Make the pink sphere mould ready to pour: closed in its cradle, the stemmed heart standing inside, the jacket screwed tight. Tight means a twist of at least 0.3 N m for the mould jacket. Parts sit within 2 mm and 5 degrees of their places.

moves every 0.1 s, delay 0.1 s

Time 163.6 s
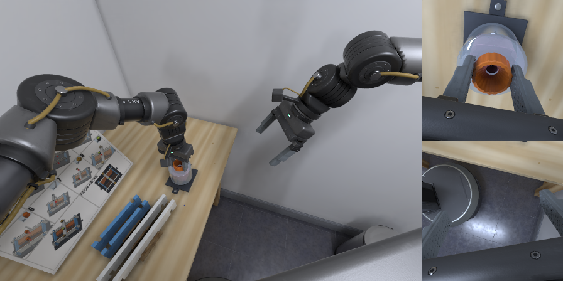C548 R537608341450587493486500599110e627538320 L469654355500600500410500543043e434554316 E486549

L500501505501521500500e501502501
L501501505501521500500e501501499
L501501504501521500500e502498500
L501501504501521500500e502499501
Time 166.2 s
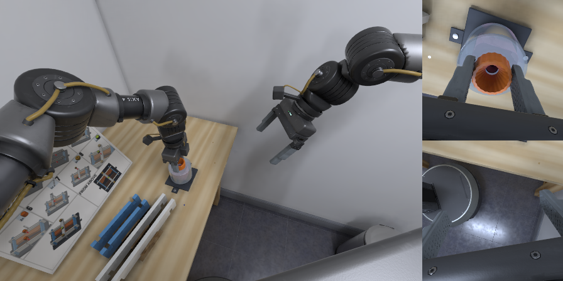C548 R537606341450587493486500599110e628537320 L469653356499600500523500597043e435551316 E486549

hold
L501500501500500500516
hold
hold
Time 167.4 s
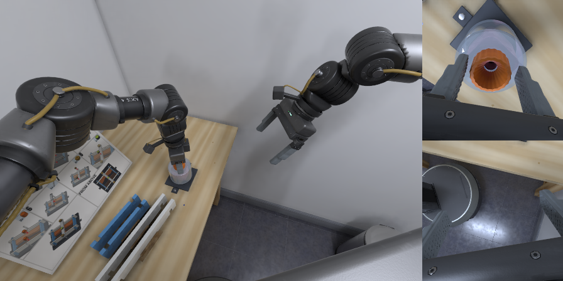C548 R537606341450586493486500599110e627537319 L469653356500600500468500595059e433555315 E486549

L500501500500444500500
L500501500500444500500
L501501501500444500500e499508498
L501501501501445500500e501502501
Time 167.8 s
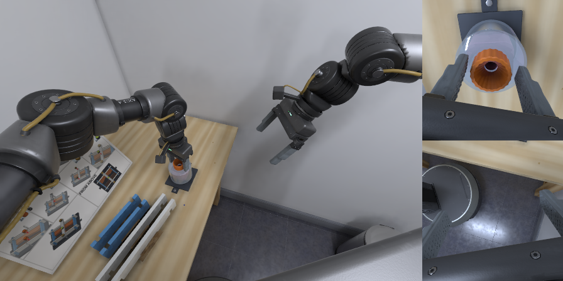C548 R537606341450587493486500599110e627537319 L469653356500600500413500549059e432560315 E486549

L500501501501444500500e500499500
L500501500500444500500e501498500
L500501500500444500500e501499500
L501501500500444500500
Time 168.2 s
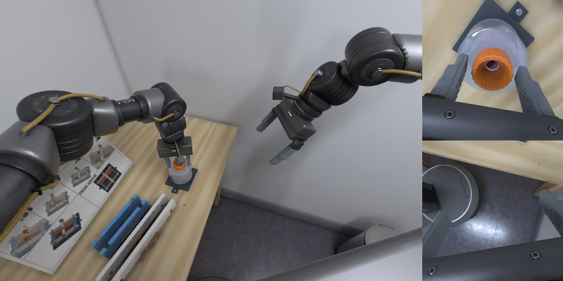C548 R537606341450587493486500599110e627537320 L469653356500600500402500478059e432561315 E486549

L500501500500444500500e500502500
L499502500500444500500e501502500
L500502500500445500500e500499499
L500502500500444500500e501499500
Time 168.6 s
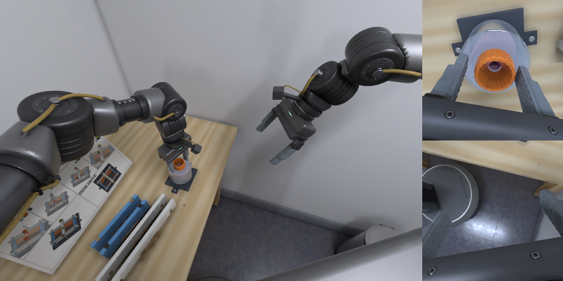C548 R537606341450587493486500599110e627537320 L469653356500600500442500418059e432561315 E486549

L501502500500444500500
L501502501500444500500e501502499
L500502500500444500500e499501499
L499502500500444500500e500498500
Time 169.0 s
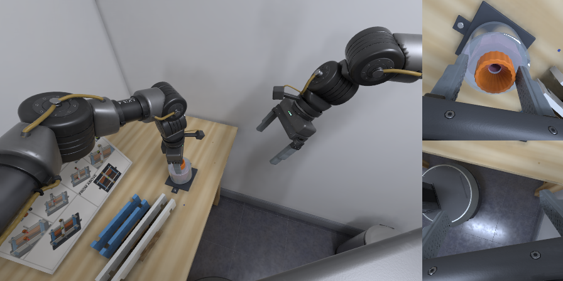C548 R537606341450587493486500599110e627537320 L469653356500600500512500401059e432561315 E486549

L500502500500445500500e500501499
L501502501501448500500e501502500
L500502501500457500500e501499500
L500502501500470500500
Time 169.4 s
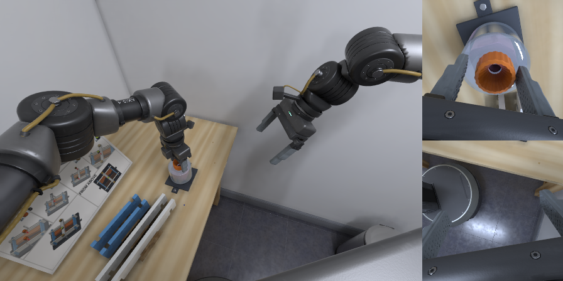C548 R537606341450587493486500599110e627537320 L469653356500600500573500432059e432561315 E486549

L500502501500485500500
hold
L500502500
hold
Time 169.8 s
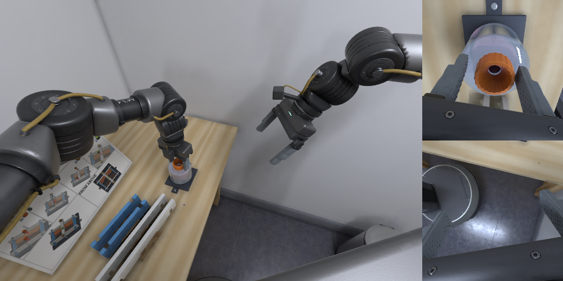C548 R537606341450587493486500599110e627537320 L469652357500600500585500448059e432561315 E486549

L500502500500500500496
L500500500
L500498499
L500497499
hold
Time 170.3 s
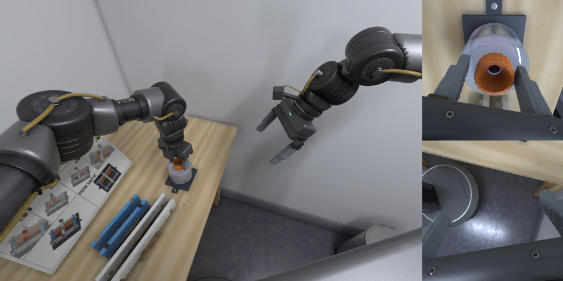C548 R537606341450587493486500599110e627537319 L469652356500600500585500448055e431560315 E486549

hold
L500499500500500500460
L500500500500500500460
L498500501501500500460
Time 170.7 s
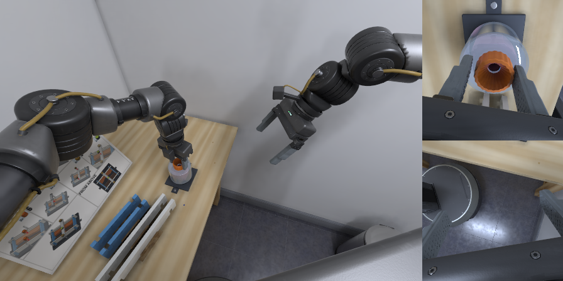C548 R537606341450587493486500599110e627537319 L470652356500600500585500448044e431560315 E486549

L498500501501500500490
L498500501501500500490
L498500501500500501490
hold
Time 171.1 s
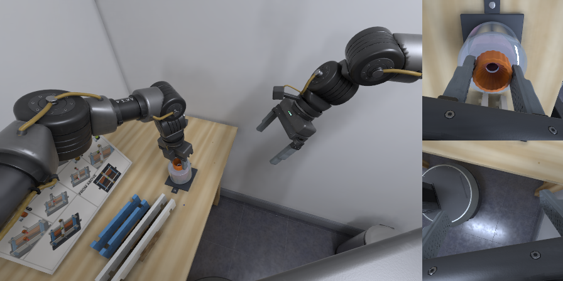C548 R537606341450587493486500599110e627537319 L469652356500600500585500448043e431560315 E486549

hold
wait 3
L498500501500503501500
L498500501500506501500
L498500501500510501500
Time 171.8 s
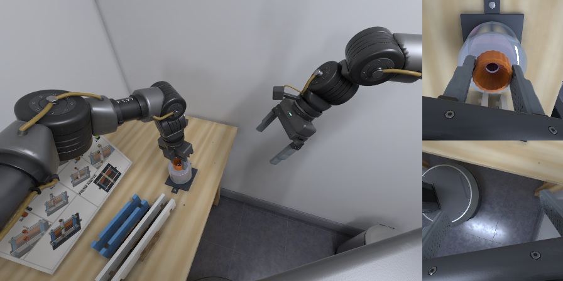C548 R537606341450587493486500599110e627537319 L469652356500600500585500447043e431560315 E486549

L499500500500513501500
L499500500500515501500
L499500500500516500500
L499500500500516500500
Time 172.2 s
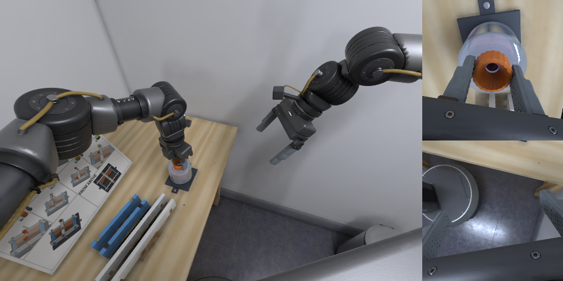C548 R537606341450587493486500599110e627537319 L470652356500600500576500435043e431559315 E486549

L499500500500516501500
L499500500500515501500
L498500500501515500500
L499500500501515500500
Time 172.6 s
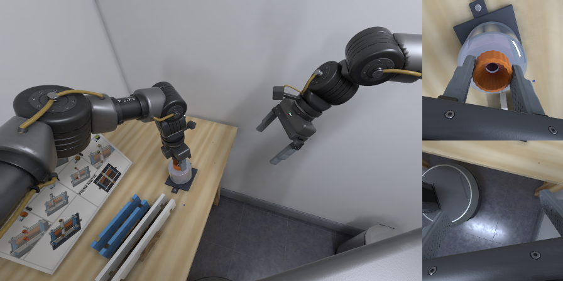C548 R537606341450587493486500599110e627537319 L470652356500600500561500421043e432558315 E486549

L499500500500516501500
L499499500500515501500
L499499500501515501500
L499499500501515501500
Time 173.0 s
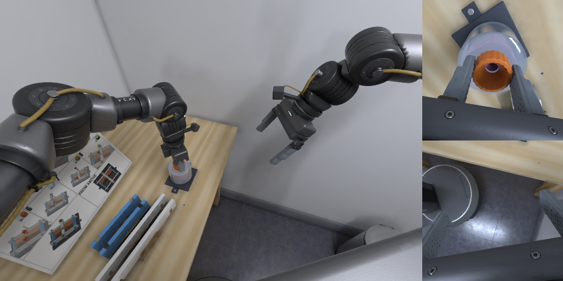C548 R537606341450587493486500599110e627537319 L470652356500600500544500410043e432557315 E486549

L498499500501516501500e502492502
L498499501501516500500
L498499501501515501500
L498499501501515501500
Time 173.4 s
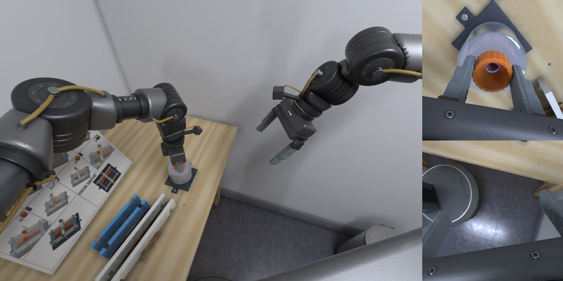C548 R537606341450586493486500599110e627537319 L470652356500600500525500403043e432555315 E486549

L499499501501515501500
L499499501501515501500
L499498501501515500500
L499498501501515500500
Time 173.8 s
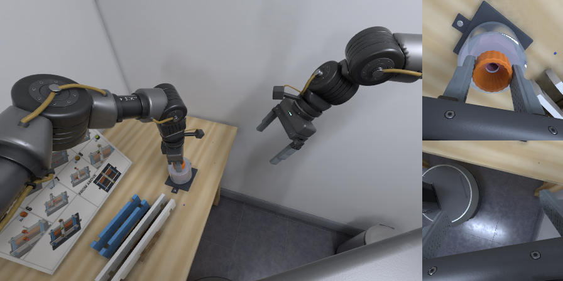C548 R537606341450587493486500599110e627537319 L470652356500600500506500400043e433554315 E486549

L498499501501515500500
L498499501501515500500
L498499501501515500500
L498499502501515500500
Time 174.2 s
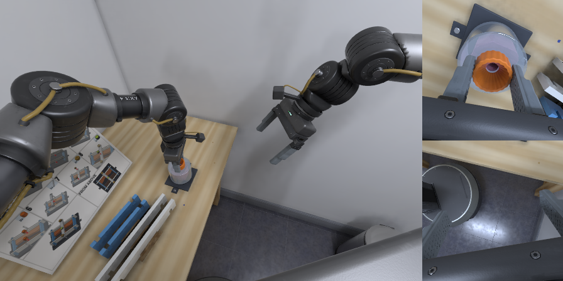C548 R537606341450586493486500599110e627537319 L470652355500600500486500401043e433552315 E486549

L498499502501515500500
L498499502501515500500e499499501
L498499502501515500500
L498499502501515500500
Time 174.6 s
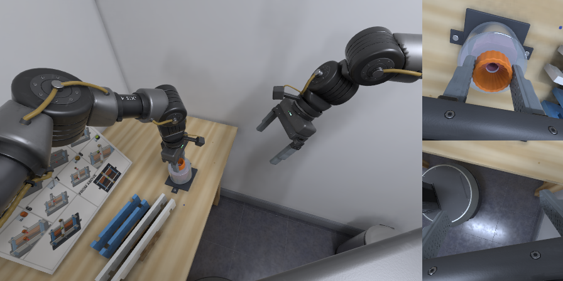C548 R537606341450586493486500599110e627537319 L470652356500600500466500406043e434551315 E486549

L498499502501515500500
L498499502501515500500e499499500
L498499502501515500500e497502500
L498499502501516500500
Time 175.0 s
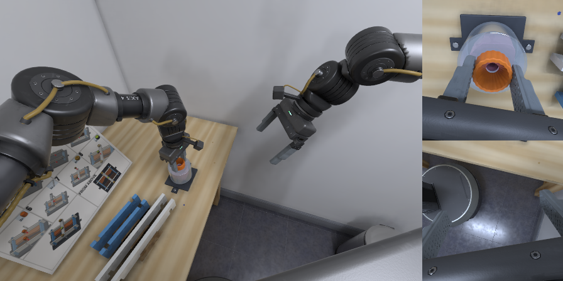C548 R537606341450586493486500599110e627537319 L469652355500600500449500414043e434551315 E486549

L498499502501516500500
L498499502501515500500
L499499502501514500500e499500501
L499499502501515500500
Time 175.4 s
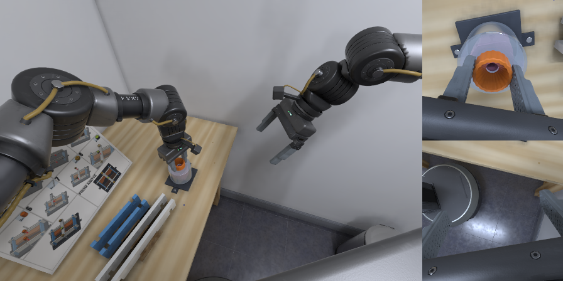C548 R537606341450586493486500599110e627537319 L469652355500600500432500427043e434551315 E486549

L498499502501515500500e497502500
L498499502501516500500
L499498502501515500500
L499499502501515500500
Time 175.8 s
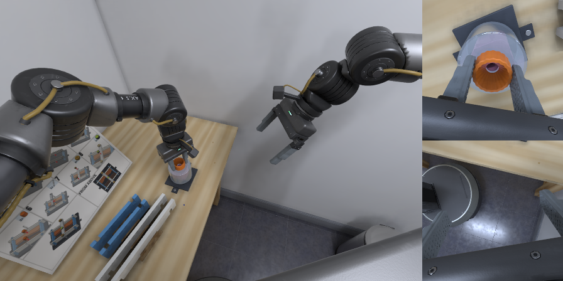C548 R537606341450587493486500599110e627537319 L470652355500600500419500442043e434551315 E486549

L499499502501515500500e499501501
L499499502501515500500
L499499502501515500500
L499499502501515500500
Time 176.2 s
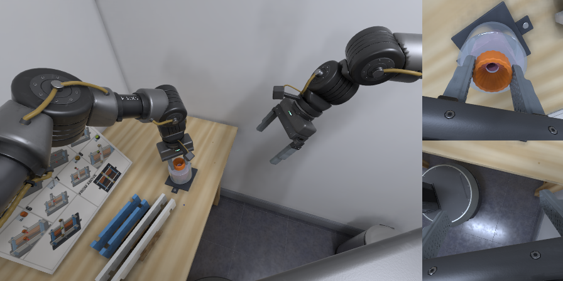C548 R537606341450587493486500599110e627537319 L470652355500600500409500459043e434551315 E486549

L499499502501515500500e498501500
L499499502501515500500
L499499502501515500500
L499499502501515500500
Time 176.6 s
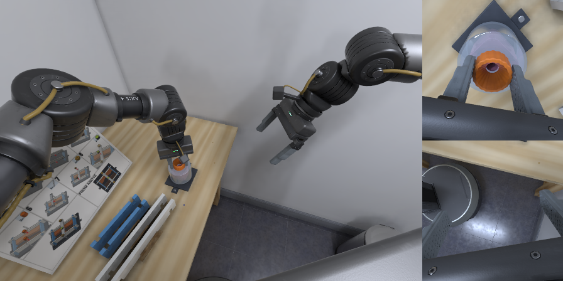C548 R537606341450587493486500599110e627537319 L469652355500600500403500477043e434552315 E486549

L499499502501515500500
L499499503501516500500
L500499503501515500500e499503501
L500499503501515500500
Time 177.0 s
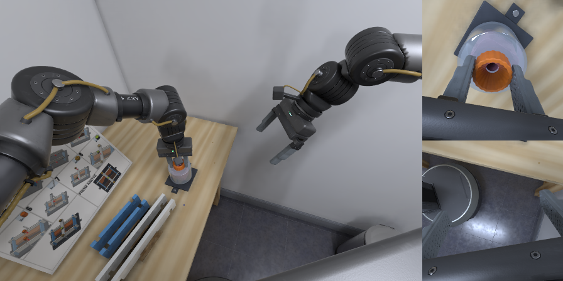C548 R537606341450587493486500599110e627537319 L469652355500600500400500497043e434550315 E486549

L500498503501515500500
L500498503501516500500
L499498503501515500500
L499498503501515500500e498501501
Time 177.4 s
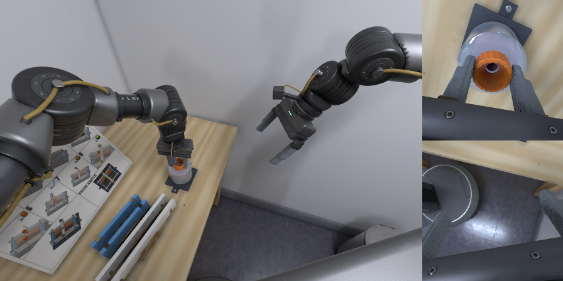C548 R537606341450587493486500599110e627537319 L469652355500600500402500518043e434551315 E486549

L499498503501515500500
L499498503501515500500
L499499503501515500500
L500498503501515500500e500498499
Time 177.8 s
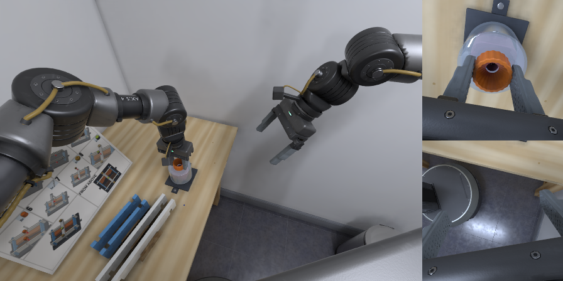C548 R537606341450587493486500599110e627537319 L469652355500600500407500537043e434551315 E486549

L500498503501515500500e498503501
L500498503501515500500
L500498503501515500500
L500498503501515500500
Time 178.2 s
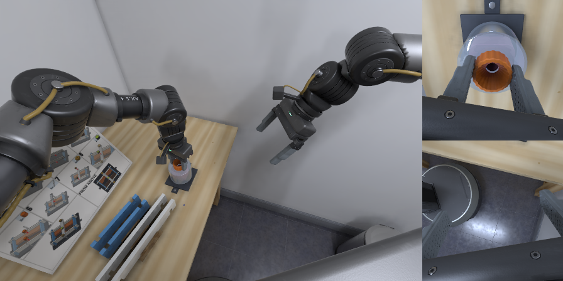C548 R537606341450587493486500599110e627537319 L469652355500600500416500554043e434552315 E486549

L500498502500515500500
L500498502500515500500e499501500
Re500501500 L500498502500515500500
L500498502500515500500e499503500
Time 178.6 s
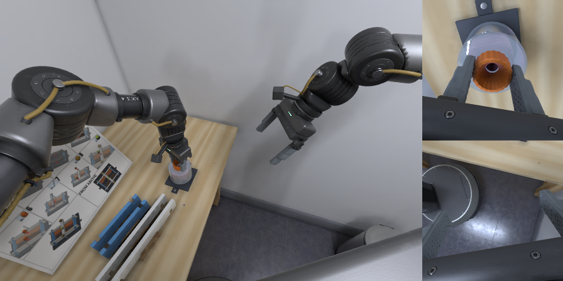C548 R537606341450587493486500599110e627537319 L469652355500600500428500570043e434550315 E486549

L500498502500516500500
L500498502500515500500
L500498502500515500500
L500498502500515500500e500502500
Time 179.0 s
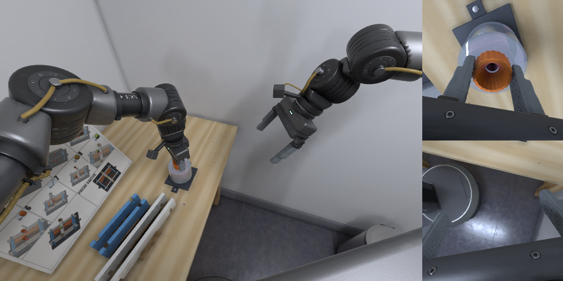C548 R537605341450587493486500599110e627536319 L469651355500600500444500583043e434550315 E486549

L501498502500515500500
L501498502500512500500
L501498502500509500500
L501498502500505500500
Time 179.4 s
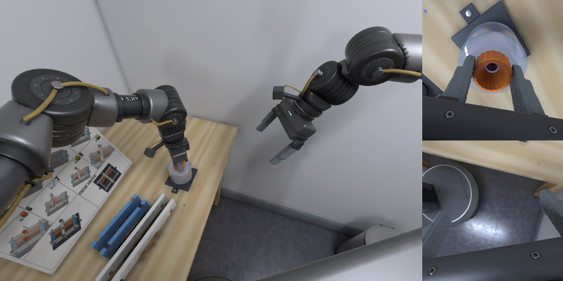C548 R537606341450587493486500599110e628537319 L469652355499600500460500592043e434551315 E486549

hold
hold
L501498502500502500500
L501498502500505500500
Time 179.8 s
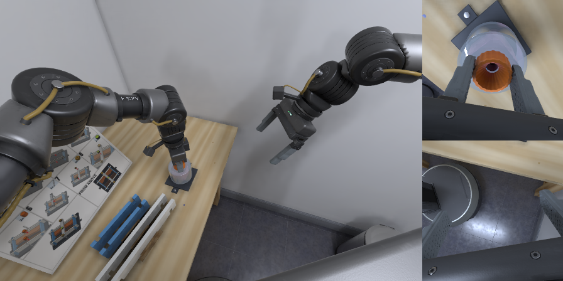C548 R537606341450587493486500599110e627537319 L469652355499600500465500593043e434551315 E486549

L501498502500508500500
L501498502500510500500e499504500
L501498502500511500500
L501498502500512500500
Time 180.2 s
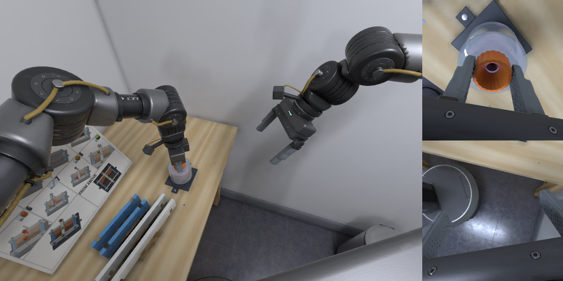C548 R537606341450587493486500599110e627537319 L469652356499600500473500596043e434551315 E486549

L501498502500512500500
L501498502500512500500
L501498502500512500500
L501497502500512500500
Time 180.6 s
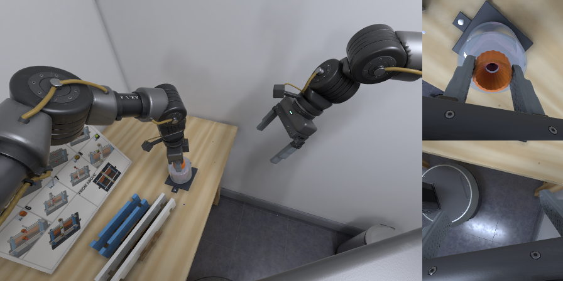C548 R537605341450587493486500599110e627536319 L469651356499600500488500599043e434550315 E486549

L501497501500512500500e499502500
L501497501500512500500
L501497501500512500500
L501497501500512500500
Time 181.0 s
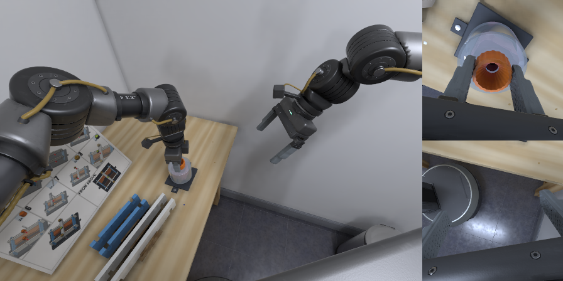C548 R537605341450587493486500599110e627537319 L469652355499600500504500600043e434551315 E486549

L501498501500512500500
L501498501500512500500e501500500
L501498502500512500500
L501498502500511500500
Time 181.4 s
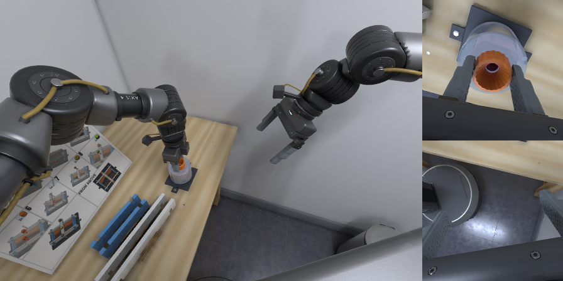C548 R537605341450587493486500599110e627537319 L469652356499600500520500598043e434551315 E486549

L501497502500512500500
L501497501500512500500e500499500
L501497501500512500500
L501497501500512500500
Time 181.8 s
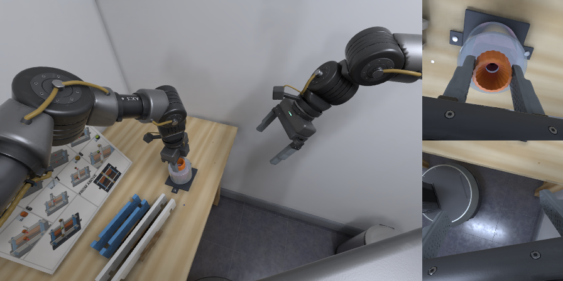C548 R537606341450587493486500599110e627537319 L469652356500600500535500594043e434551315 E486549

L501497501500512500500
L501497501500512500500
L501497501500512500500
L501498500500512500500
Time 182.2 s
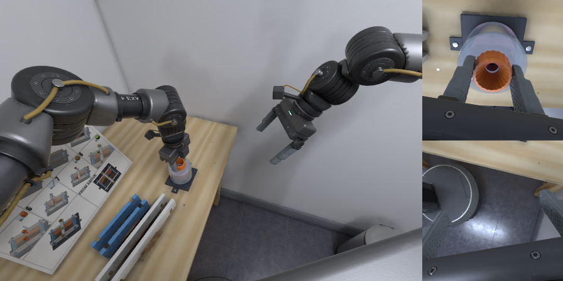C548 R537606341450587493486500599110e627537319 L469652356500600500549500587043e434550315 E486549

L501498500500512500500
L501498500500512500500
L501498500500512500500
L501498500500512500500
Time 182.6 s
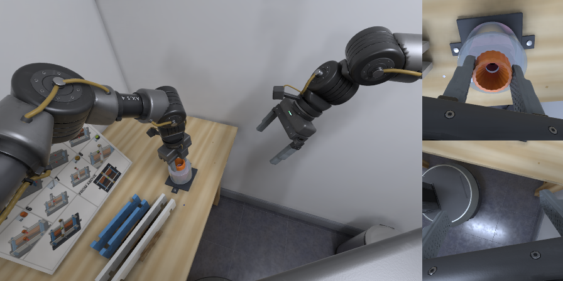C548 R537606341450587493486500599110e627537319 L469652356500600501562500579043e435549315 E486549

L501498500500512500500
L501498500500512500500
L501497501500510500500
L500497501500507500500
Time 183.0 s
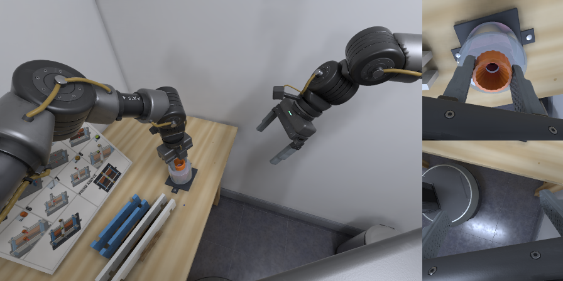C548 R537606341450587493486500599110e627537319 L469652356500600501573500568043e436548315 E486549

hold
hold
hold
L500497501500500500516
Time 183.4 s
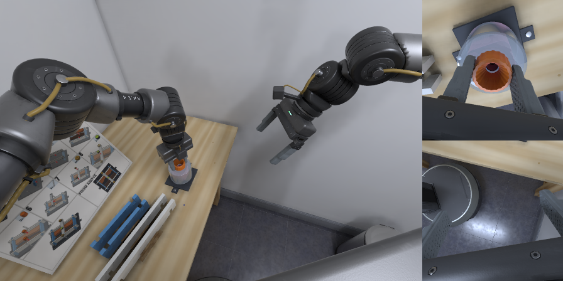C548 R537606341450587493486500599110e627537319 L469652356500600501577500563043e436547315 E486549

hold
hold
hold
L500500499
L499499499
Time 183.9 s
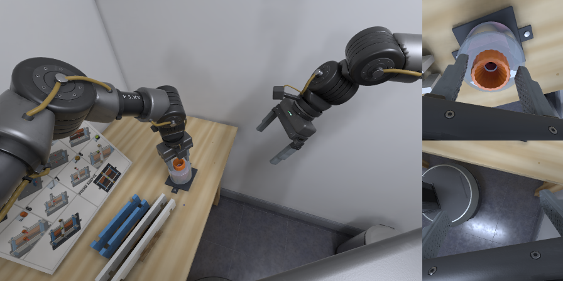C548 R537606341450587493486500599110e627537319 L469651356500600501577500563059e436547315 E486549

L500498499500495500500
L499498499500485500500
L500500499500472500500
L500500500500458500500
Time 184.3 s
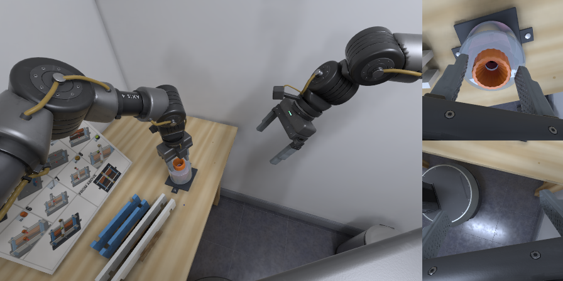C548 R537606341450587493486500599110e627537319 L469651356500600501569500572059e435547315 E486549

L500500500500449499500
L500500500500445499500
L499500499500446500500
L500500499500445500500
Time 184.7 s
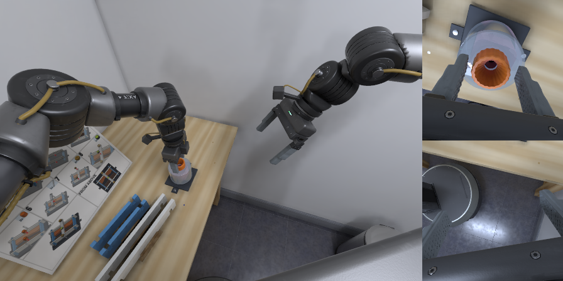C548 R537606341450587493486500599110e627537319 L469651356500600500511500599059e433551315 E486549

L500500500500445500500
L501500500500445500500
L500500500500446500500
L500499500500446500500e499505499
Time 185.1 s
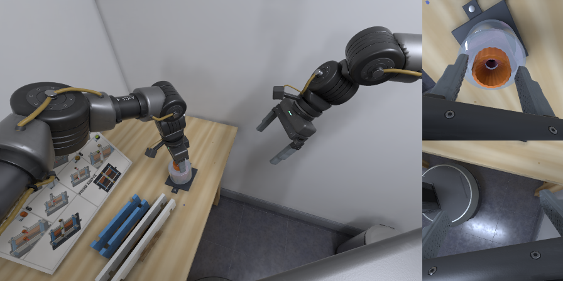C548 R537606341450587493486500599110e627537319 L469651356500600500443500582059e431557315 E486549

L499500500500445500500
L500500501500445500500e502499500
L500501500500445500500e501500500
L501499500500445500500e501497500
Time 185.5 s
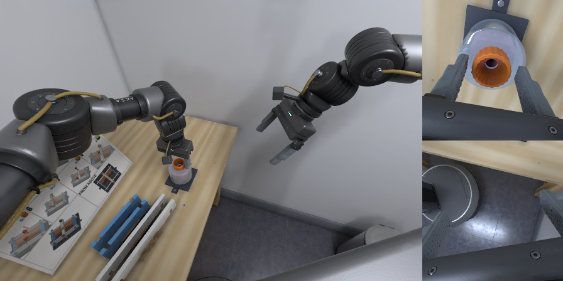C548 R537606341450587493486500599110e627537319 L469651356500600500403500524059e431560315 E486549

L500499499500445500500e499501500
L500499499500445500500e500498500
L499500499500445500500
L500500500500445500500e500498499
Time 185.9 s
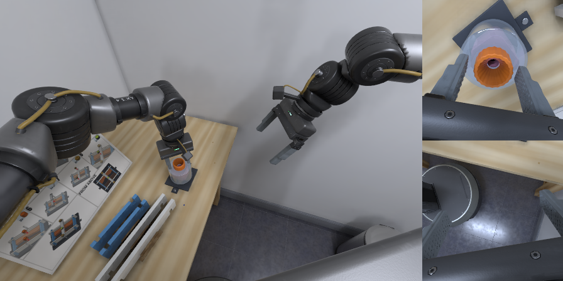C548 R537606341450587493486500599110e627537319 L469651356500600500411500454059e431559315 E486549

L500501500500445500500
L500500500500445500500e500500500
L499500499500444500500e499499500
L499499499500445500500e499497500
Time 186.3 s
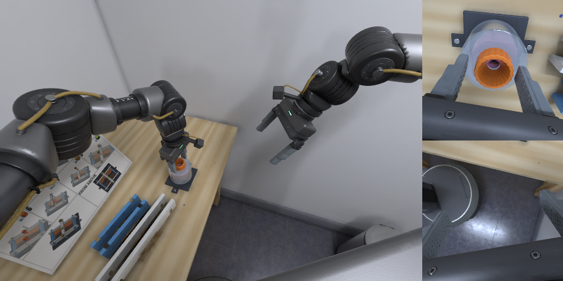C548 R537606341450587493486500599110e627537319 L469651356500600500464500407059e431559315 E486549

L500499500500445500500e500499499
L499500500500445500500e500500500
L500500500500451500500
L500500500500461500500e501500500
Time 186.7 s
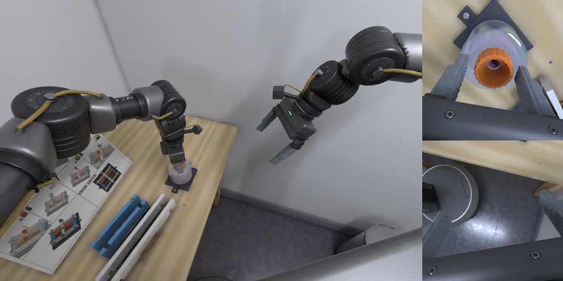C548 R537606341450587493486500599110e627537319 L469651356500600500535500406059e431559315 E486549

L500501499500474500500
L500500500500487500500
hold
hold
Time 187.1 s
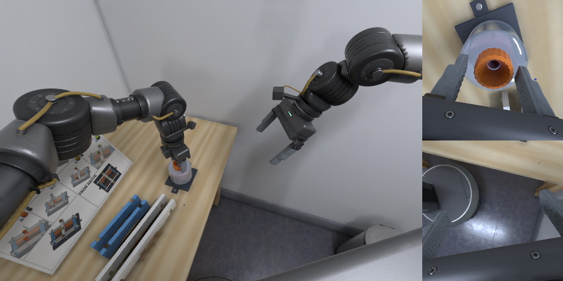C548 R537606341450587493486500599110e627537319 L469651356500600500562500421059e431560315 E486549

hold
L502502499500500500496
L503503499500500500460
L502503499500500500460
L500501500500500500460
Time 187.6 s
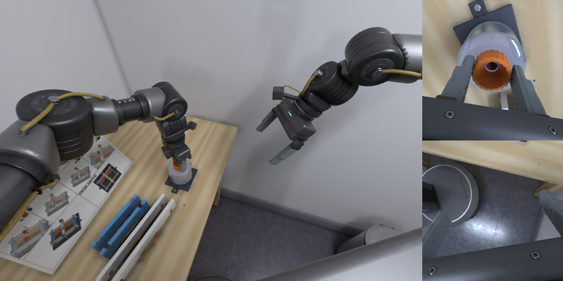C548 R537606341450587493486500599110e627537319 L470652356500600500562500421044e432560315 E486549

L501501500500500500490
L501501500500500500490
L501501500500500500490
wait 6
L501501500500503500500
L501501500500506500500
L501501500500510500500
